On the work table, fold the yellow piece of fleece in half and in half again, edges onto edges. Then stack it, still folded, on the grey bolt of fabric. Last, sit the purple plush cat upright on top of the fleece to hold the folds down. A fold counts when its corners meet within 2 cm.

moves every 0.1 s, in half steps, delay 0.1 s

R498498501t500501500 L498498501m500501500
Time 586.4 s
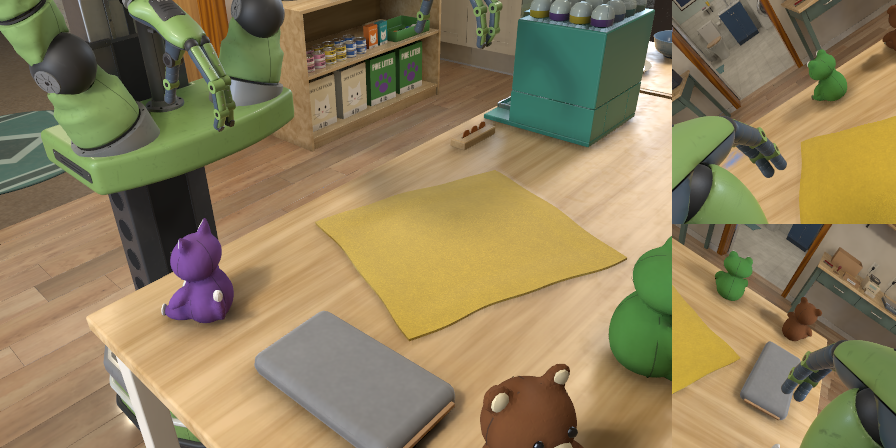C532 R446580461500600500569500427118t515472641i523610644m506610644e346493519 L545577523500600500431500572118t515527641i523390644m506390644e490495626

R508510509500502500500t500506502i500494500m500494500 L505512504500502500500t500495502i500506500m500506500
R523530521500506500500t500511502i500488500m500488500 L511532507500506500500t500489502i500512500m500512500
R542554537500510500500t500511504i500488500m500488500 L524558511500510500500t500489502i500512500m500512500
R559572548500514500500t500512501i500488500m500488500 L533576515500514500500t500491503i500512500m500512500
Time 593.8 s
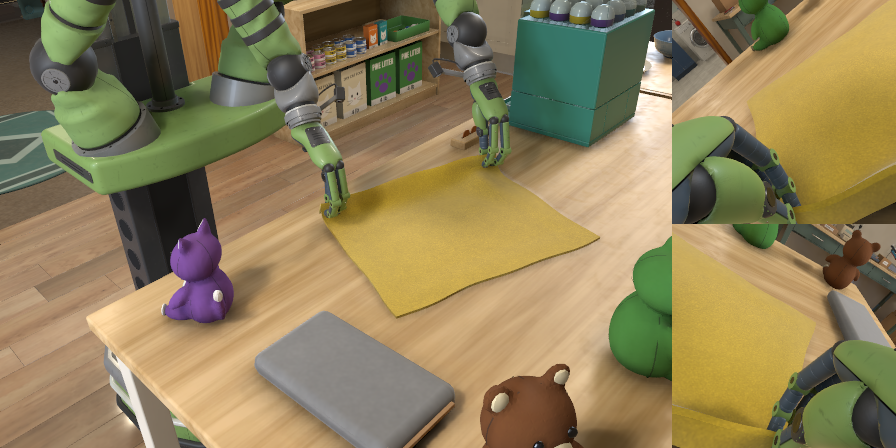C532 R489642499500600499540499408006t514533646i523553643m506553643e421507526 L566642540500600500460500592005t515467646i523446643m506447644e523519625

R491422513503480501500t502515499i498491497 L480422536500480500500t501494500
R494436509503482501500 L485436526500482500500t501492499i499505498
R496460505i499492497m500495498 L491458515
R497480502500494500500t501514499 Li499505498
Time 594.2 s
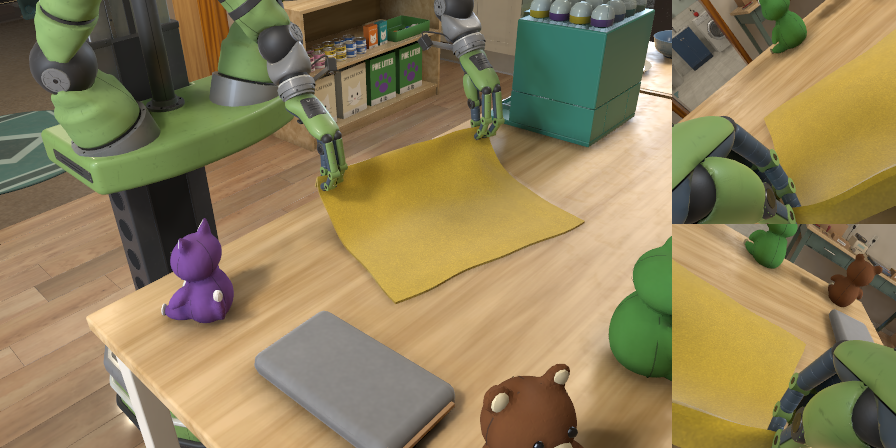C532 R488630501500600500549500413006t515533646i523553643m506552643e411501524 L564630546500600499451501587005t515467646i523447644m506447644e514510628

R498494501t501515499i499491497 L498492504
Lt501494500i500504499
Rt501515498 Lt501495500i500503499
Rt501516498i498491496m500494498 Lt501496500m500502499
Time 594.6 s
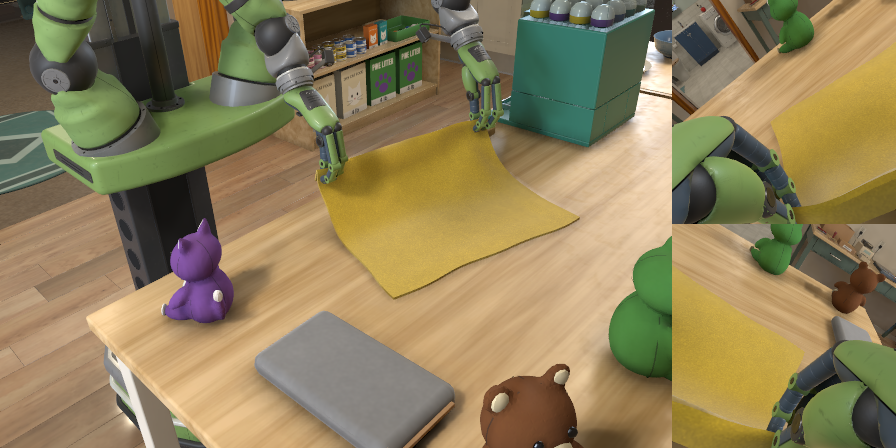C532 R488629501500600500550500413006t515532646i523553643m506552644e410501524 L563629547500600500450500587006t515467646i523447644m506447644e513509628

Rt501517498 Lt500496500
hold
Rt501515499
Rt501514499i499492497m499495498
Rt501513499i499493497 Lt501495500
hold
R503494489m500496498 L504492491t501494500
R514484470 L516482469i499504499m500503499
R527474445 L532474442
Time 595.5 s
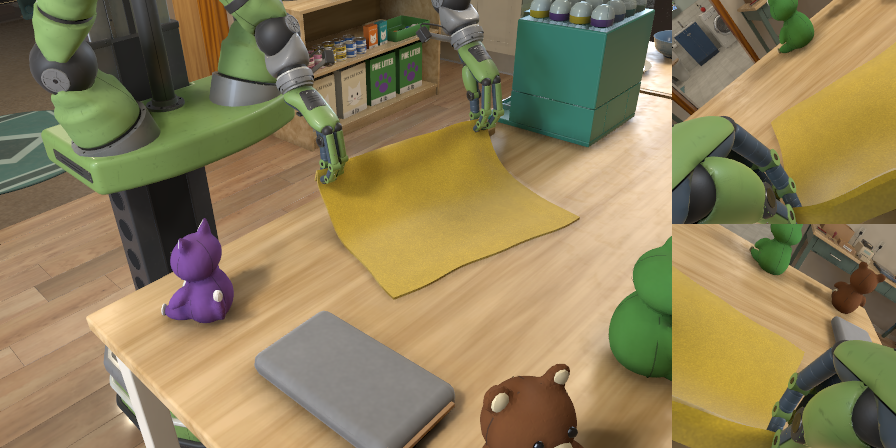C532 R489628500500600500550500413006t515532646i523553643m506552644e410501524 L564628545500600499450501587005t515467646i523447644m506447644e513510627

R540468425 L546470419
R547474409 L555474404503500501500
R553488401503500501500m500495498 L560486396504500502500
R556508397507500503500 L562506395507500503500
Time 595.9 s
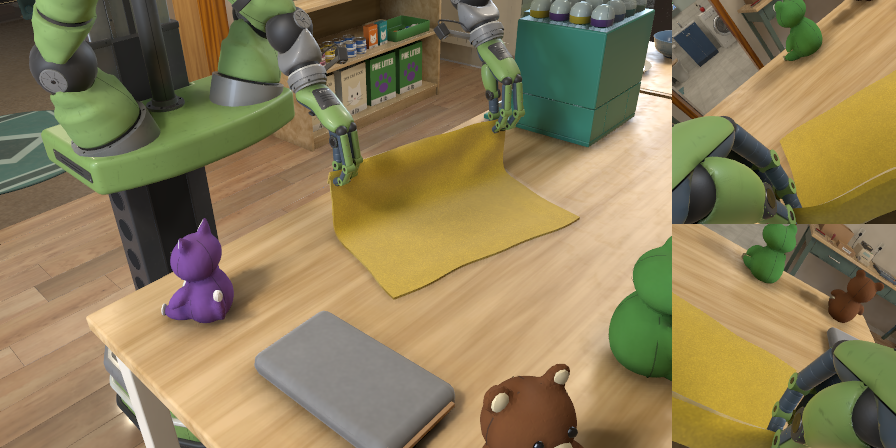C532 R496624487499600501550501413006t515532646i523553643m506552644e412504518 L573624531499600501450499587005t515467646i523447644m506447644e518515619

R554530398510500505500 L561528398510500505500e556580408
R553548401514500508500 L558548400514500508500
R551564404518500510500 L555564407517500508500
R547574409518500510500 L551572412517500508500
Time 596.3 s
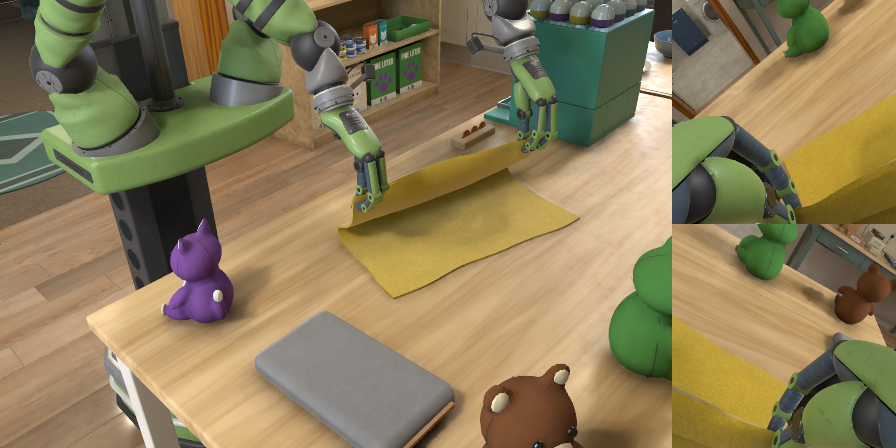C532 R505631471495600508550509414006t515532646i523553643m506552644e419515505 L583631515495600508451490586005t515467646i523447644m506447644e527529603

R544578416517500508500 L548576418516500507500
R537572427513500506500t501514499i498492497 L541572430513500506500
R529562441511500503500 L532560445509500504500
R519546459508500502500 L522544463507500503500
